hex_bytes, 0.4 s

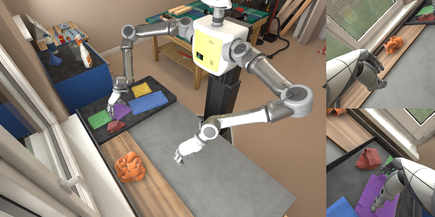R -398 992 977, 13 99 12, -73 17 -66, 104, tips 9 -10 133, 25 112 135, 7 112 135, -11 114 131. L 50 860 487, 0 100 0, 96 0 29, 30, tips 15 -28 135, 24 -74 136, 6 -74 135, -11 -74 132. Base. Camera 1061, -5 72 70, 100 7 0

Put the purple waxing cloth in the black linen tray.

80B83681C77B72E84125080C87C80B7FF77380D8007808007FF771803800800800800800800B65800800800800800800800800800800800800800800800
